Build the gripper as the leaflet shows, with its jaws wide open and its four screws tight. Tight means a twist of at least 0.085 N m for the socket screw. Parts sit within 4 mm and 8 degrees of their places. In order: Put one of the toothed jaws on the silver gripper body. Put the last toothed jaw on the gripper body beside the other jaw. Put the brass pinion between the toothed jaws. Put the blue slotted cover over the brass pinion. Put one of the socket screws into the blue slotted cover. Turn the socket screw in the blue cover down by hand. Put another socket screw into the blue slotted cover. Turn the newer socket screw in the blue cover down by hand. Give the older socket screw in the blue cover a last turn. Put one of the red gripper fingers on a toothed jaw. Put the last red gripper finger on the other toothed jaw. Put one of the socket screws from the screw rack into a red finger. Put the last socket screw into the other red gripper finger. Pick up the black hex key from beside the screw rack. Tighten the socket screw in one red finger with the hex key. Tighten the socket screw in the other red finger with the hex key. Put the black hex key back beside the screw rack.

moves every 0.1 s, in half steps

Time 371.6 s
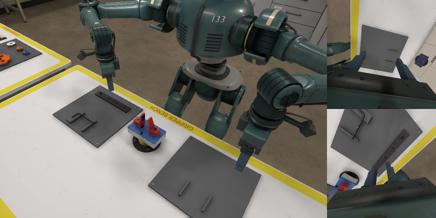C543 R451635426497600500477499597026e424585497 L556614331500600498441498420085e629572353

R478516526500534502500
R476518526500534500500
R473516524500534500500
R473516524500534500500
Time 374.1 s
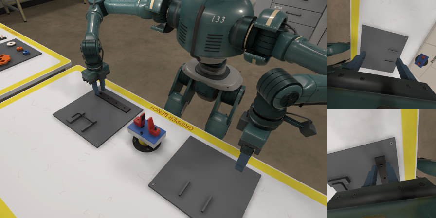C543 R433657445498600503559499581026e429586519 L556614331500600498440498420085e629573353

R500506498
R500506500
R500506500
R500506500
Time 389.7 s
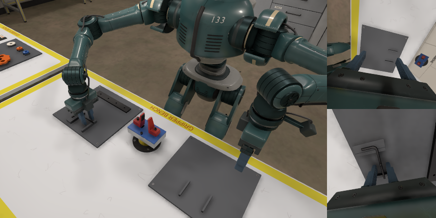C543 R429660403498600503559499581026e427595477 L556614331500600498441498420085e629573353

hold
R500500500500500500474
hold
hold
hold
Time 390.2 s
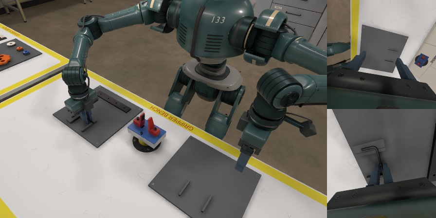C543 R429660403498600503559499581006e427595477 L556614331500600498441498420085e629573353

hold
hold
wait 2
R500490500 L500500500500500500460
R500480500 L500500500500500500460
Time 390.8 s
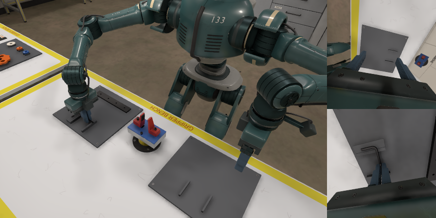C543 R429659403498600502559499581005e427595477 L556614331500600498441498420080e629573353

R500468500500496502500 L500500500500500500460
R502458500500494502500e496476501 L500500500500500500460
R506454499502488502500 L500500500500500500464
R510458499503480504500
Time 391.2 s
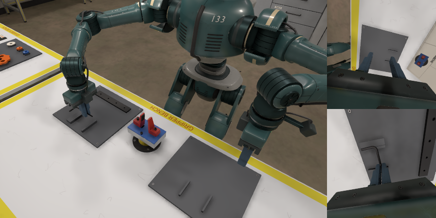C543 R430650403496600503554500584005e426591477 L556614331500600498441498420044e629572353

R512468498503474506500
R512474498503468508500
R514478498503466508500
R514480498501468510500
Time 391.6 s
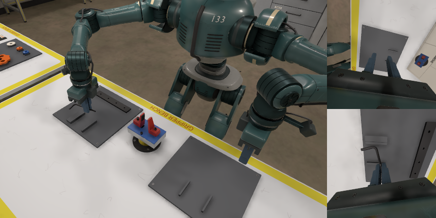C543 R432645402490599503535500594005e426588476 L556614331500600498441498420030e629572353

R514480496501468508500
R514480496503468508500
R514480496503466508500
R516482496503466508500
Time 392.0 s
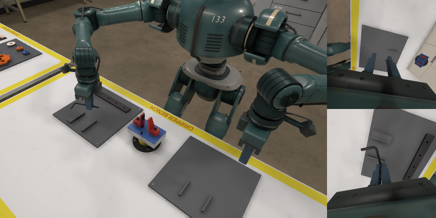C543 R436640402483598501508500600005e426586475 L556614331500600498441498420030e629572353

R515482494501468510500
R513482494499468510500
R513482494498468510500
R511482494498468510500
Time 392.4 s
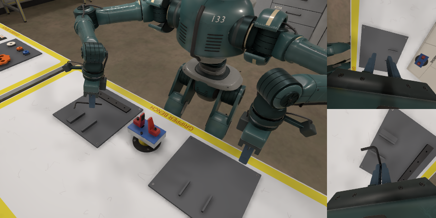C543 R439636400475597495484501599005e426584474 L556614331500600498441498420030e629572353

R511482494498468510500 L494498503502498500500
R513482494496468511500 L489496508502494500500
R515482494496468511500 L478490515504490499500
R515480494496470511500 L469486521506486499500
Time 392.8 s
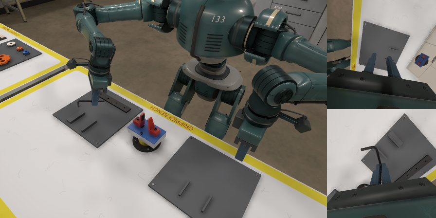C543 R441633399470595487463501593005e426582475 L554613333500600500444500417030e627572352

R513480494496468511500 L457482527508482501500
R511482494496468511500e498484510 L450478532510480501500
R511482494496468511500 L450480532512480498500
R513482494494468511500 L454482529510480499500
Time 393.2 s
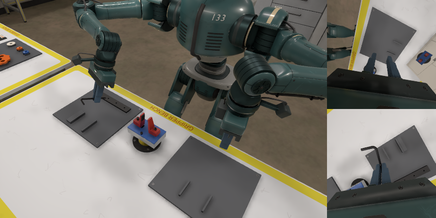C543 R444629398467591476442500581005e425579476 L544609339500600507456506410030e618569349

R515484494493470509500 L454484529510480501500
R517484493491470507500 L452478531510480501500
R517484493489468508500 L450478532510478501500
R517486493487468508500 L450480530510478501500
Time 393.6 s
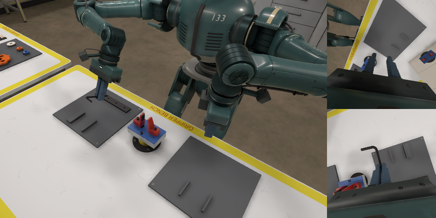C543 R448625396469586461423501563005e425579480 L532604346498599515473514405030e609567347

R517486491489470506500 L452482529510480501500
R517488491489470506500 L452482529510480499500
R517488491487468506500 L450480530510480499500
R517488493487468506500 L448480530510480501500
